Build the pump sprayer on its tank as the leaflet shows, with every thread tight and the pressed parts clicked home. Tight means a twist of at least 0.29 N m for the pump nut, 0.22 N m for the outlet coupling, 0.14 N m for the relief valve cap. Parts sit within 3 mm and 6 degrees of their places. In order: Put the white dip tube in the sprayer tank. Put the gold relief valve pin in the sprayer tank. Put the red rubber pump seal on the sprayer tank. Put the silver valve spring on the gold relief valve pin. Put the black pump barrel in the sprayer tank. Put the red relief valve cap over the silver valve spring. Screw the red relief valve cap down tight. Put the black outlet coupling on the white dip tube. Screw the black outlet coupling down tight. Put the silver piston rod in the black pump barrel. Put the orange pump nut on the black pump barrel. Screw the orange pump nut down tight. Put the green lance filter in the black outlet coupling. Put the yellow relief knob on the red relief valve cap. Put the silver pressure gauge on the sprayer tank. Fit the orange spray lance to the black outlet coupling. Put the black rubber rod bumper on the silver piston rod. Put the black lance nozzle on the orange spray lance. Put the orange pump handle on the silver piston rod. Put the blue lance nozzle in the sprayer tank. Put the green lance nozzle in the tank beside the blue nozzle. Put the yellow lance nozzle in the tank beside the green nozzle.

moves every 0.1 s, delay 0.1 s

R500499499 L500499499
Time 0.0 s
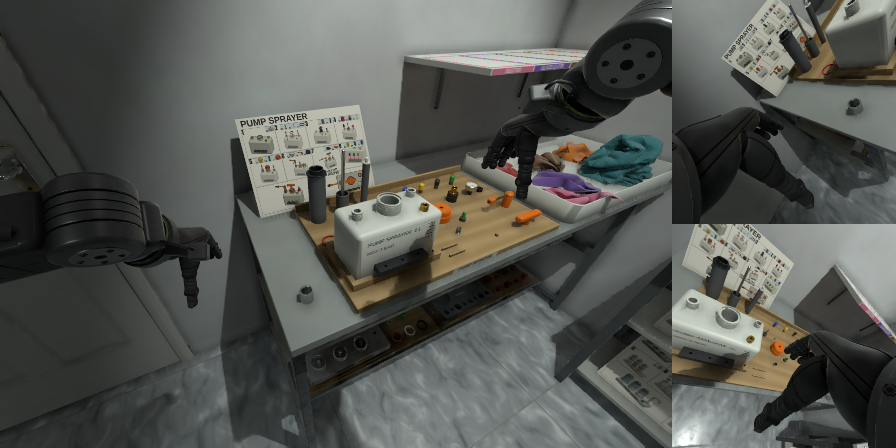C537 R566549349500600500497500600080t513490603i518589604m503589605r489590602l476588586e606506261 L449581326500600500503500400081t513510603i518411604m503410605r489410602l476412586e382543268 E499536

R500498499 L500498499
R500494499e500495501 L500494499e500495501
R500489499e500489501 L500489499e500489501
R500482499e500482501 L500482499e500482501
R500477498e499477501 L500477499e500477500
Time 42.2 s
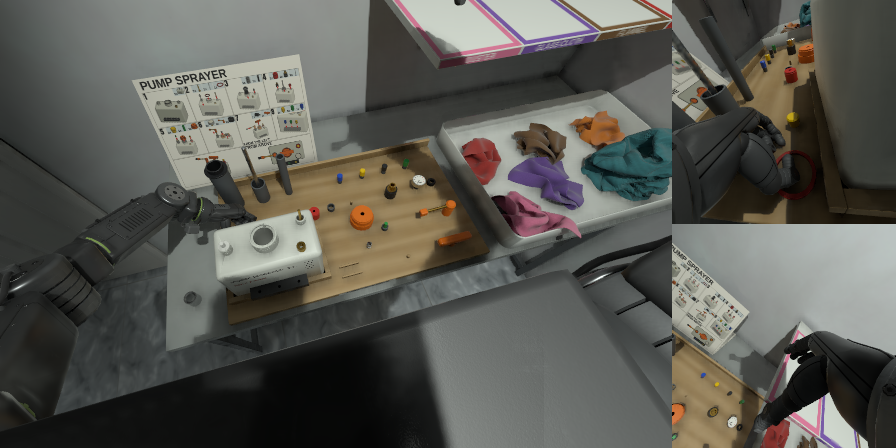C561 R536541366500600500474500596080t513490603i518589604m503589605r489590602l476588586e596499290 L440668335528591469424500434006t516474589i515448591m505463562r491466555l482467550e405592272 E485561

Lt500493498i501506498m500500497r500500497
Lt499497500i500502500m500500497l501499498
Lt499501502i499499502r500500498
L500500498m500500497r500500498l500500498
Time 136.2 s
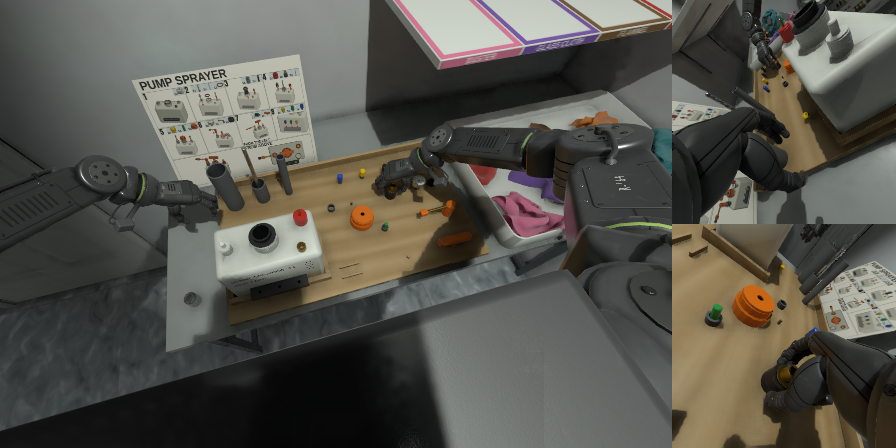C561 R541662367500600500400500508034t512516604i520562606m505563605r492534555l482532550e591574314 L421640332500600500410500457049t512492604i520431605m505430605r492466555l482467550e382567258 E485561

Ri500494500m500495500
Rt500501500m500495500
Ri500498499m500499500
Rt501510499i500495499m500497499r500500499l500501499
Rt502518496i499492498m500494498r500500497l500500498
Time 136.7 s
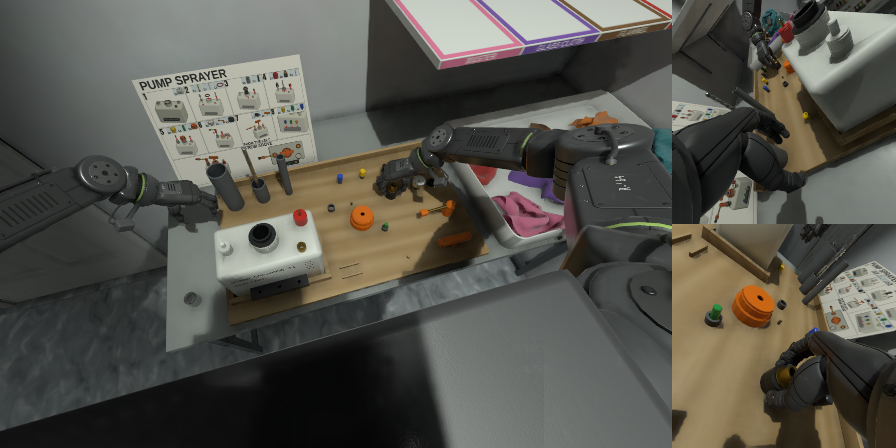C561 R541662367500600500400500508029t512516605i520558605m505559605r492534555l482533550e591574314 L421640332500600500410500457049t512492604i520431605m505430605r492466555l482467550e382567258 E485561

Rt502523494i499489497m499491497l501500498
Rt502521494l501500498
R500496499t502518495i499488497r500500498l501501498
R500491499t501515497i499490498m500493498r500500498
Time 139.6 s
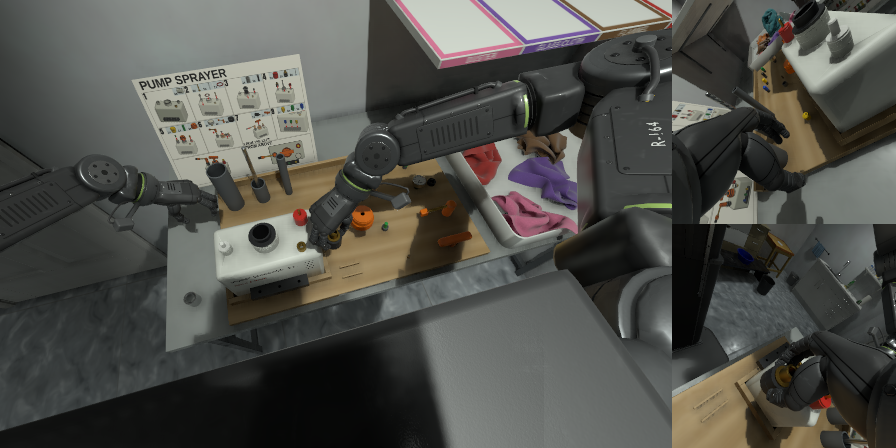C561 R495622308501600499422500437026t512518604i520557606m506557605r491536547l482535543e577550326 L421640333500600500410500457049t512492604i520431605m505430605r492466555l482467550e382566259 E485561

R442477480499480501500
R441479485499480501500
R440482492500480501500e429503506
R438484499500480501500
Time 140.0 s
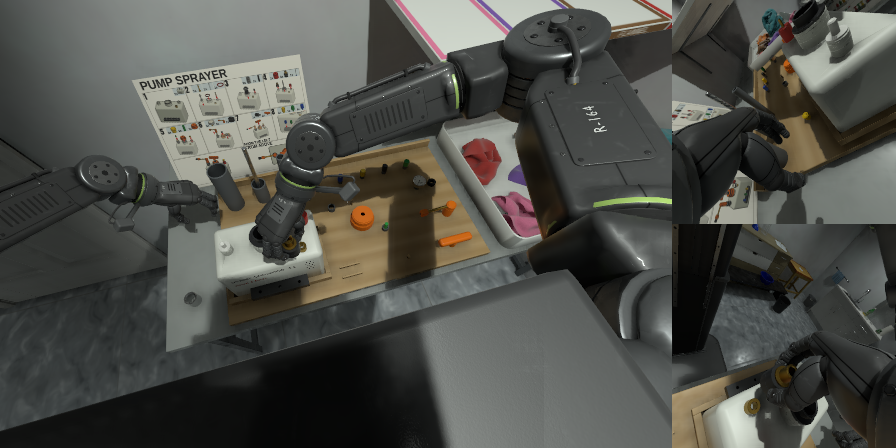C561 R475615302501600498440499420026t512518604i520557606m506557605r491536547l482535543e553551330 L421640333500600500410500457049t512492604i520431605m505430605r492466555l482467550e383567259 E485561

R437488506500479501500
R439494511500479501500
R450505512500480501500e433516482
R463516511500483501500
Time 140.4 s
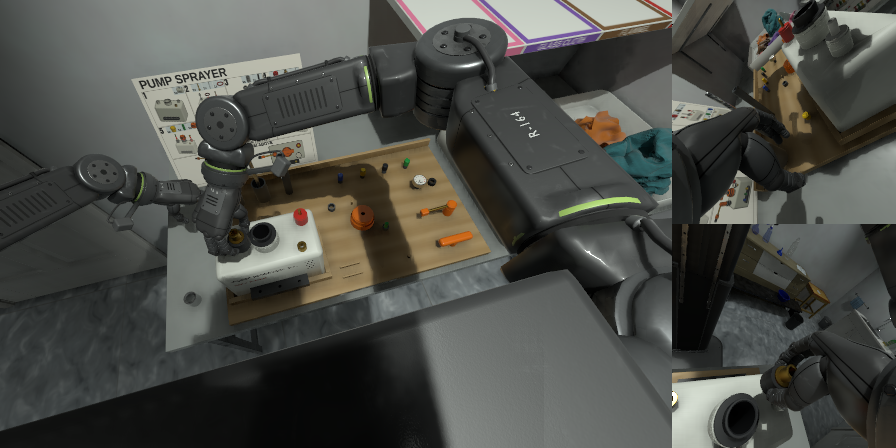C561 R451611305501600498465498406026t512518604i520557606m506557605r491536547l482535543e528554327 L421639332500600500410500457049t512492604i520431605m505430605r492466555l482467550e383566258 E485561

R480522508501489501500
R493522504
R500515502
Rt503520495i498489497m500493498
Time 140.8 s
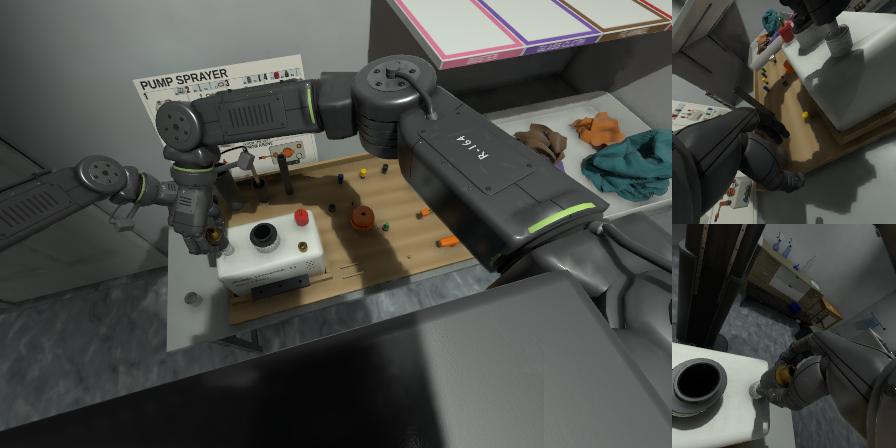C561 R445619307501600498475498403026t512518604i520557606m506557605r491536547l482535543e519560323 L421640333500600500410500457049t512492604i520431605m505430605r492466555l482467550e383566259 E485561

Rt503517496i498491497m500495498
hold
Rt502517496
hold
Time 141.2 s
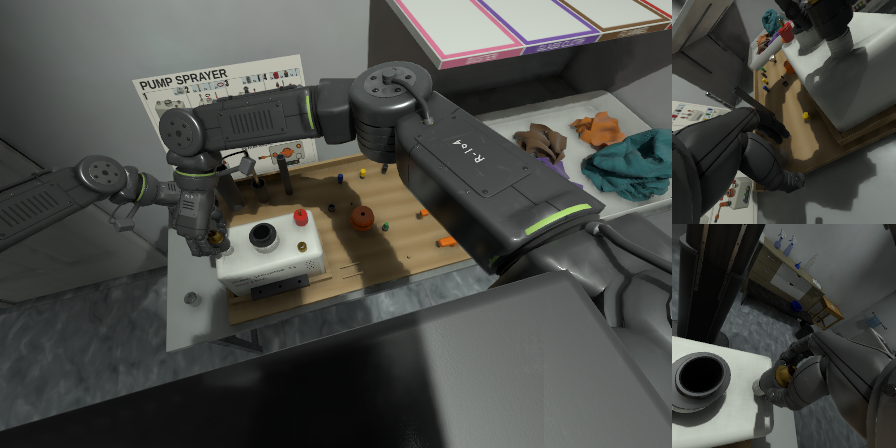C561 R445619307501600499475499403027t514518604i520558605m506557605r491536547l482535543e519560322 L421640333500600500410500457049t512492604i520431605m505430605r492466555l482467550e383566259 E485561

hold
R503499499
R504499499
hold
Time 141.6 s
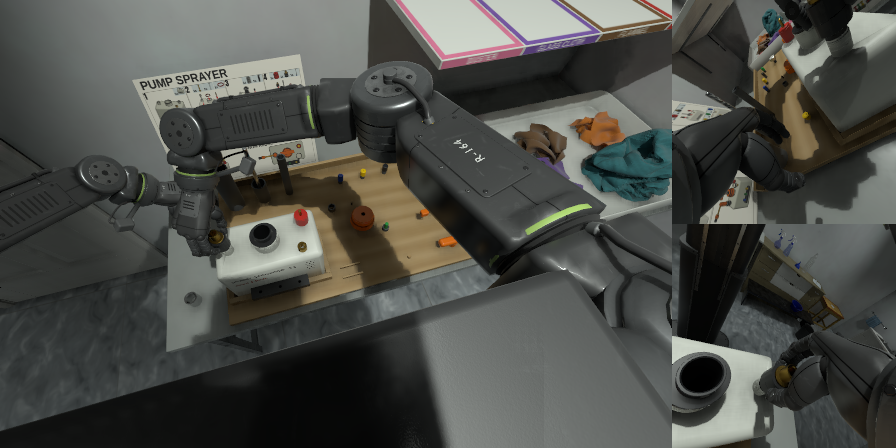C561 R445619307501600499475499403027t513518604i520558605m506557605r491536547l482535543e520560323 L421640333500600500410500457049t512492604i520431605m505430605r492466555l482467550e383566259 E485561

hold
hold
R501501499501500499500
R501503498
R501505498501499499500t500516496i499490498e496507497
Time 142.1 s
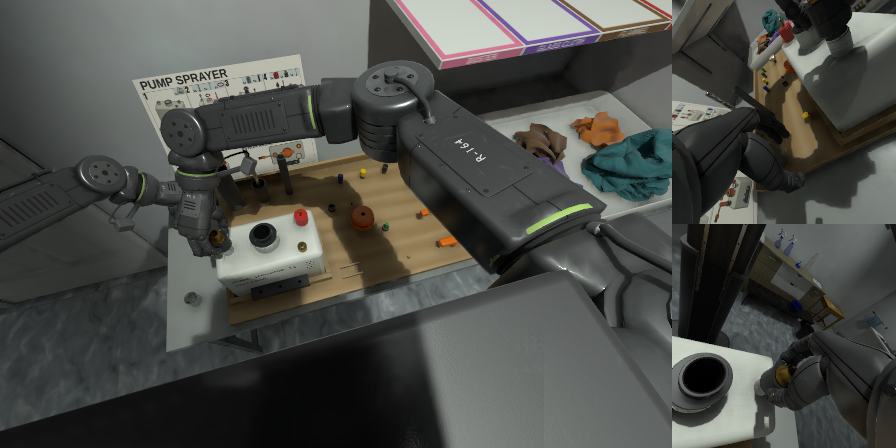C561 R445620307502600499475500403027t513518604i520558605m506557605r491536547l482535543e519560323 L421640333500600500410500457049t512492604i520431605m505430605r492466555l482467550e383566259 E485561

R502506499e498512497
R502506499
R501506499501503500500
R501504499500513500500
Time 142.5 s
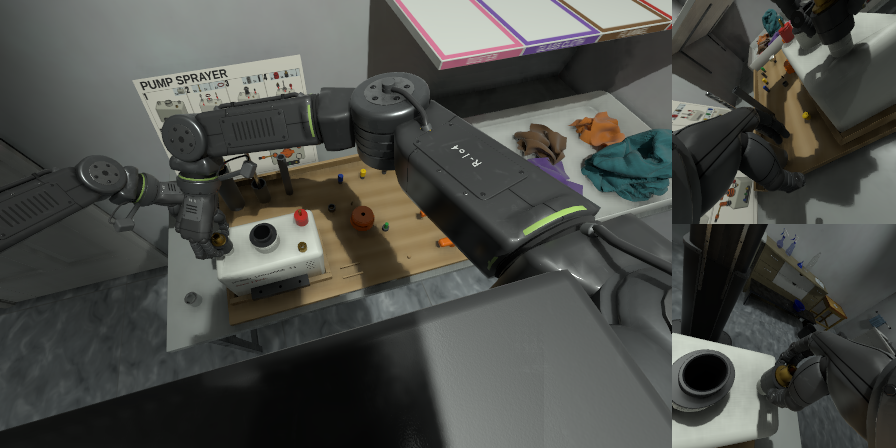C561 R445622307502600500475500403027t512518604i520558606m506558605r491536547l482535543e519564322 L421640333500600500410500457049t512492604i520431605m505430605r492466555l482467550e383567259 E485561

R501502500500527500500e522507508
R502500500500544500500
R502500501501556500500t503519495i498489497m500493498
R501500501500560500500t503520495i498488497m499492498
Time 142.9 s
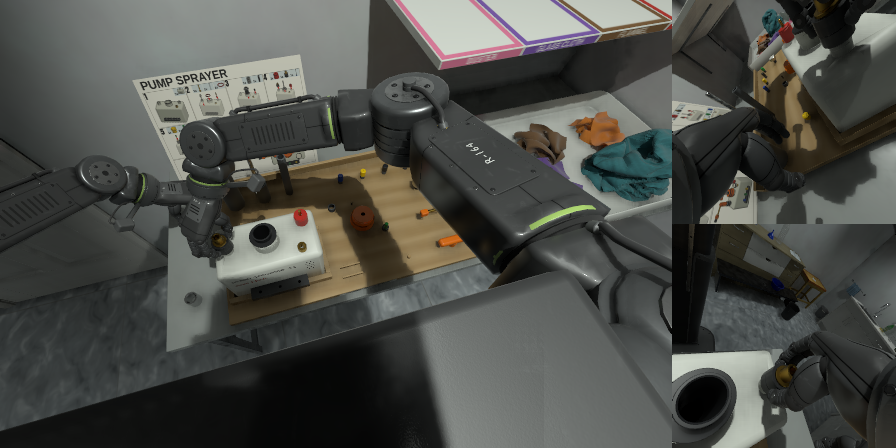C561 R445623307503600500435502424027t511518604i520557606m506558605r491536547l482535543e529564326 L421640333500600500410500457049t512492604i520431605m505430605r492466555l482467550e383567259 E485561

R501500501500559501500t504522494i498487496m499491497
R502501500500556501500e512469506
R503501499499553501500e510492503
R503501499499553501500e509518500
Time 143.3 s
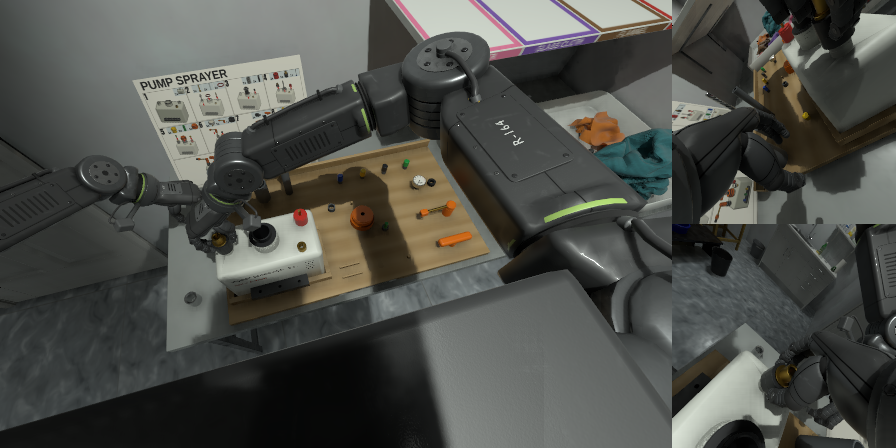C561 R445623307502600498400502490026t511519604i520557606m505558605r491536547l482535543e536555329 L421640333500600500410500457049t512492604i520431605m505430605r492466555l482467550e383567259 E485561

R503500500500557501500
R503500501501563501500e489532493
R503500501501568501500e473517491
R503500500501569501500e456493489
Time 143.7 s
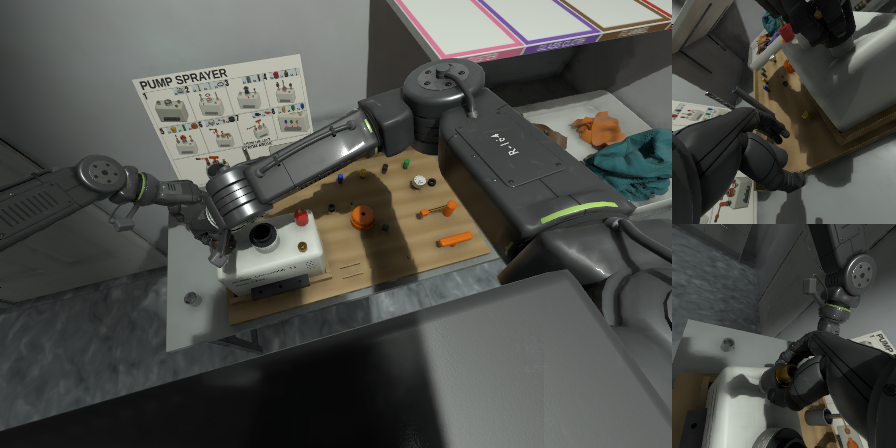C561 R446623307500600496415502552026t512519604i521558606m505558605r491536547l482535543e534564327 L421640333500600500410500457049t512492604i520431605m505430605r492466555l482467550e383566259 E485561

R503500499502564500500e442464485
R503500499502556499500e437442479 Le501499502
R503499500502538499500e452450480 Le501503501
R503499500502521499500t505522494i497486496
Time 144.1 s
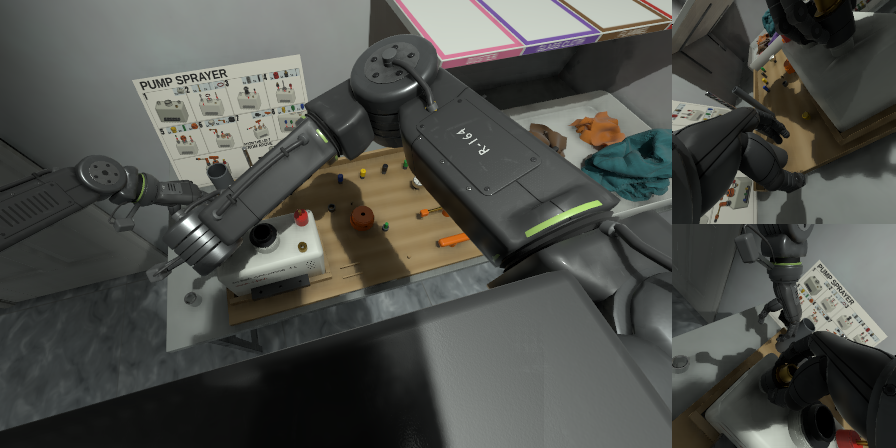C561 R446623307497600498467501594026t511519604i521558606m505558605r491536547l482535543e516549322 L421640333500600500410500457049t512492604i520431605m505430605r492466555l482467550e383566259 E485561

hold
hold
hold
R502500500t502518495i499489497m500494498
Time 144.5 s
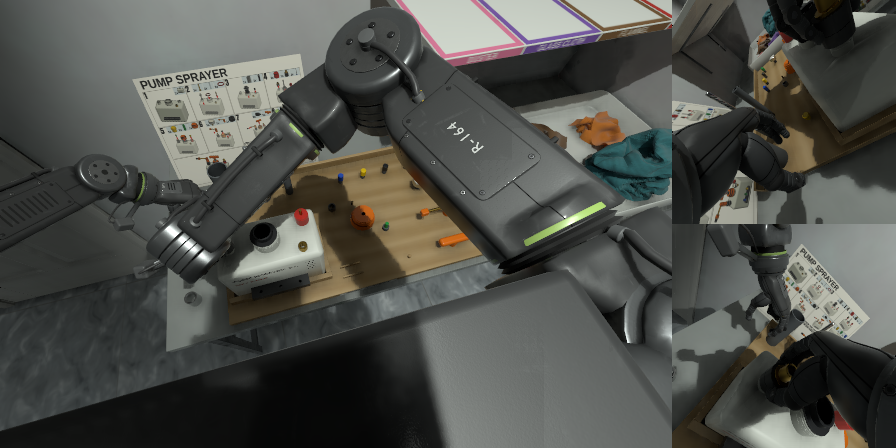C561 R446623307498600499473501596026t514518604i519558606m505557605r491536547l482535543e513547320 L421639333500600500410500457049t512492604i520431605m505430605r492466555l482467550e383567259 E485561

Rt500507498i500496499m500498499
Rt499500500i500501500m500501500
Rt499499500m500502500
Rt499498500i499502500m500502500
Rt499498500i500502500m500503500
Rt499496500i500506500m500505500r500500501l500500501
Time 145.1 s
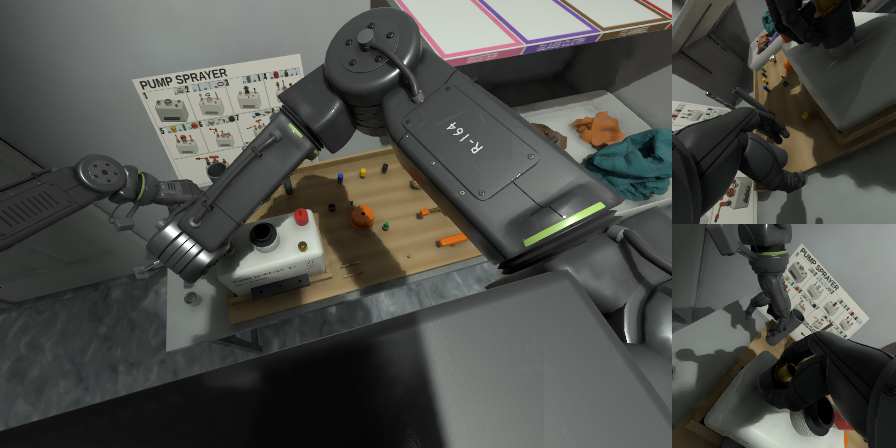C561 R446623308498600499473501596032t514515604i519561606m505560605r491536547l482535543e513547320 L421639333500600500410500457049t512492604i520431605m505430605r492466555l482467550e383567259 E485561

Rt499493500i500509500m500508501l500498502
Rt499495500i500507500m500507501r500498505l501497503
Rm500505500r500499503l500499503
Rl500500502
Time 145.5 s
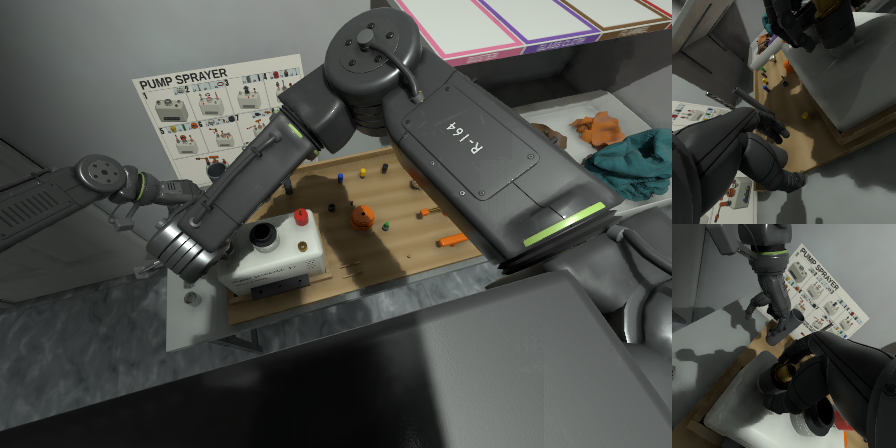C561 R446623308498600499473501596046t513510604i519569606m505568605r491534551l482533546e513547320 L421639333500600500410500457049t512492604i520431605m505430605r492466555l482467550e383567259 E485561

Rr500499503l500500502
R501499500500498500500
R501499499499488500500e512507507
R501499499499475500500r500500502l501500501e525516513 Le501499502
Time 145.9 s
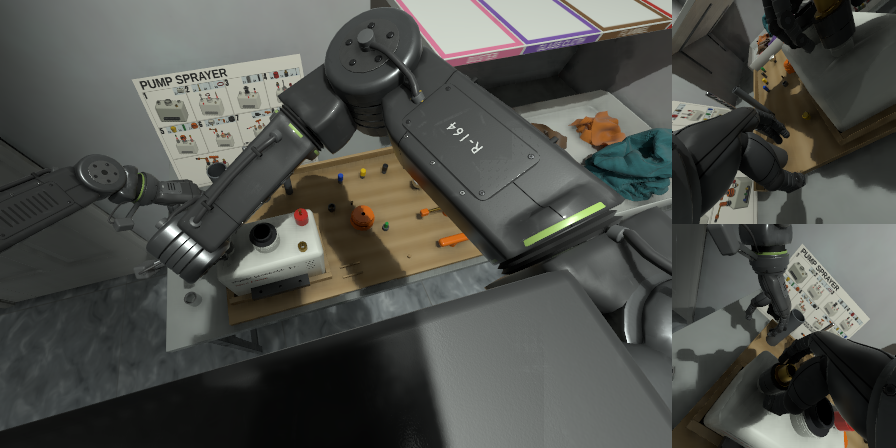C561 R446623308499600498466501594046t512509604i519569606m505568605r491533554l482533548e514548321 L421640333500600500410500457049t512492604i520431605m505430605r492466555l482467550e383567259 E485561

R501498499498458499500l501500501e539519518
R501498500498445498500l500500501
R500498499498436497500r500500501l500500502
R500498498498433497500
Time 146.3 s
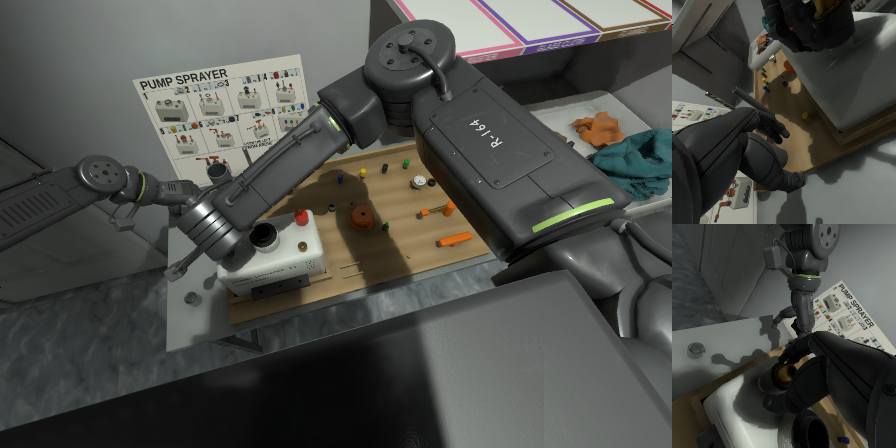C561 R446623307504600496422505562046t512509604i519569606m505568605r491533555l482533549e527550326 L421640333500600500410500457049t512492604i520431605m505430605r492466555l482467550e383567259 E485561

R500498498499436497500
R499498499499441497500
R499498499500445498500e498493499
R498497499501447498500e503524502
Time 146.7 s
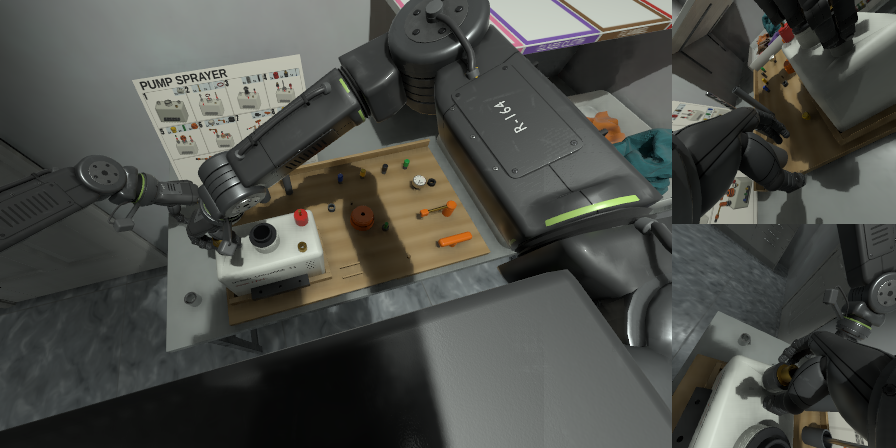C561 R446623307511599501401511493046t512509604i519569606m505568605r491533555l482533550e529543327 L421640333500600500410500457049t512492604i520431605m505430605r492466555l482467550e383567259 E485561

R499497498501446498500
R501499498501442497500
R502500498502437497500
R502500496503433497500e470531486
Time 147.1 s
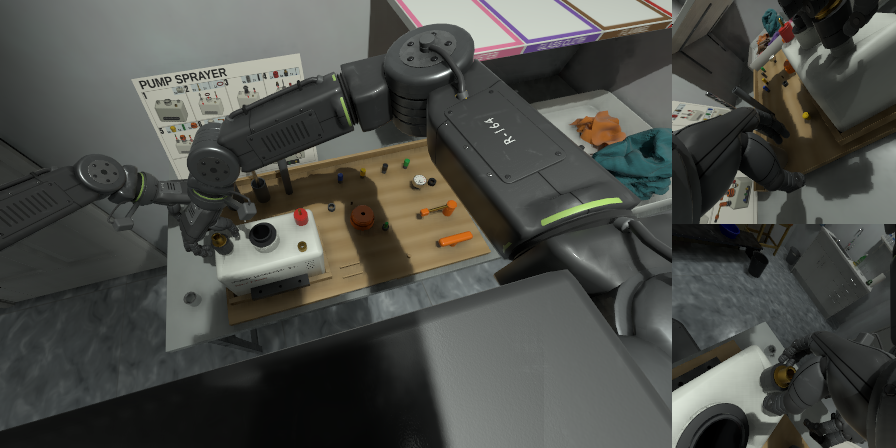C561 R445622307510599510428515432046t512510604i519569606m505568605r491533555l482533550e527556326 L421639332500600500410500457049t512492604i520431605m505430605r492466555l482467550e382566258 E485561

R502500496505432498500
R503500497505432498500
R504500498506433499500e461488482
R504500498505437500500e462470482
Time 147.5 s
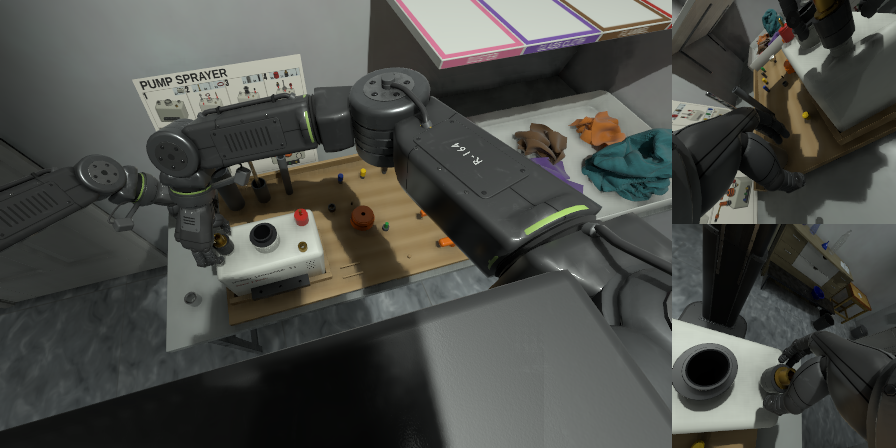C561 R446622307499598520501520402046t512510604i519569606m505569605r491533555l482533550e516561321 L421640333500600500410500457049t512492604i520431605m505430605r492466555l482467550e383566259 E485561

R503500500505445500500e466462482
R503499500504463500500e476471486
R502499500503481500500
R502499500
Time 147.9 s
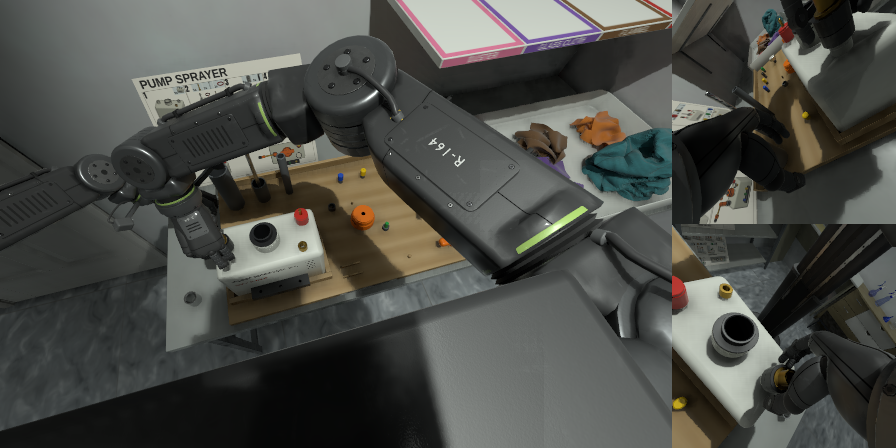C561 R446622307488597521548524416046t512510604i519569606m505568605r491533555l482533550e507550316 L421640333500600500410500457049t512492604i520431605m505430605r492466555l482467550e383566259 E485561

hold
hold
Rt500502500i501498499m500498500
Rt500505500i501495499m500495500
R502499500t500505500i500495500
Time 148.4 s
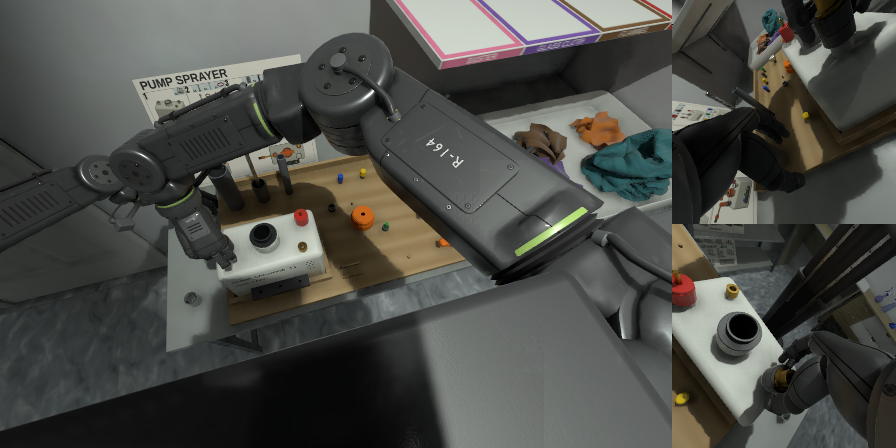C561 R446623307488597521549524417043t512511605i520567605m505567605r491533555l482533550e507550316 L421640333500600500410500457049t512492604i520431605m505430605r492466555l482467550e383566259 E485561

Rt500505500i500495500m500495500
Rt500504500i500496500m500496500
Rt500504500i500495500m500496500
Rt500504500i500496500m500496500
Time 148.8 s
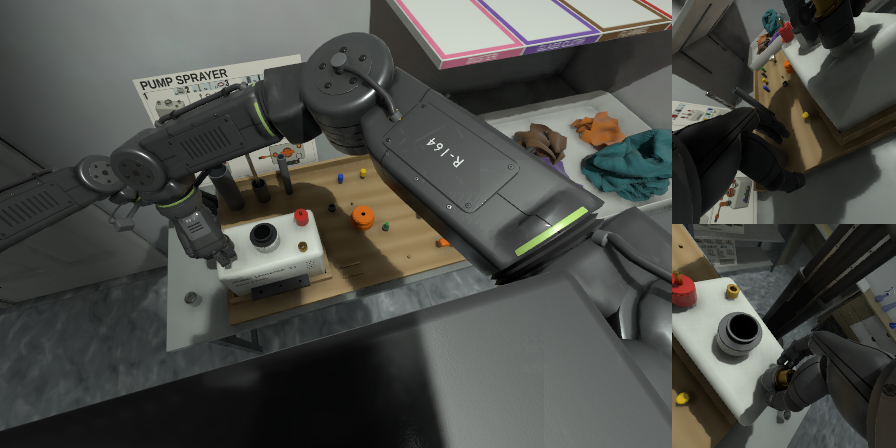C561 R446623307488597521549524417032t513516605i520561605m505562605r491533555l482533550e507550316 L421640333500600500410500457049t512492604i520431605m505430605r492466555l482467550e383566259 E485561

Rt500504500i500496500m500501500
Ri500499500m500499500
Rt501512497i499495499m500494498r500501498l500500498
Rt502519495i499491498m500490497r500500497l501500498
Rt502522493i499489497m500489496
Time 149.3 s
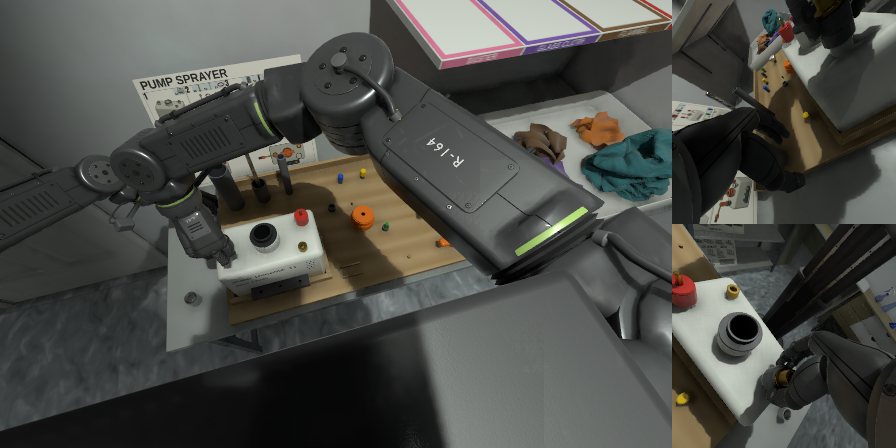C561 R446623307488597521549524416028t513519604i520559605m505561605r491534554l482533549e507550316 L421640333500600500410500457049t512492604i520431605m505430605r492466555l482467550e383567259 E485561

Rt502522493i499488497m500488496r500500498l501501498
Ri498488497r500500498l501500498
R502499499500501500500r500500498
R501500499500511500500r500500498l500500498e506509503
R500500499500525500500e511517507
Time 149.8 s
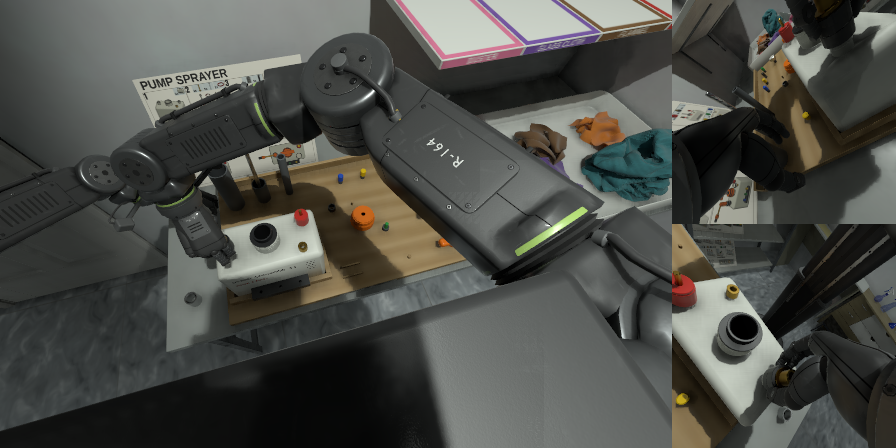C561 R446623307489597521547524415027t513519604i520558605m506560605r492534551l483533546e507551316 L421640333500600500410500457049t512492604i520431605m505430605r492466555l482467550e383566259 E485561

R499500498500543501500r500500498l500500498e523527513
R499500499501557501500e529527515
R499500500501566501500e532527515
R499500501500569500500r500501498l500501499e533523513
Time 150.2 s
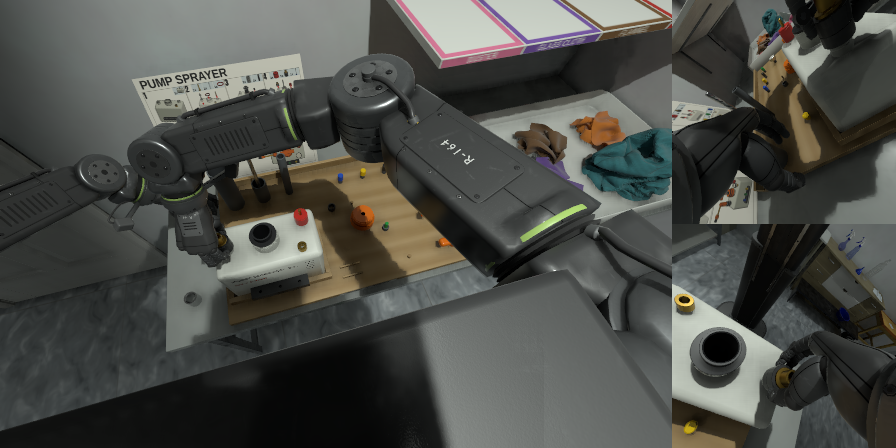C561 R446623307503597525489525404027t513519604i520558605m506560605r492533549l482533544e516559321 L421640333500600500410500457049t512492604i520431605m505430605r492466555l482467550e383566259 E485561

R499500501500570501500
R499499502500570501500
R499499503500569501500
R500499504500569501500
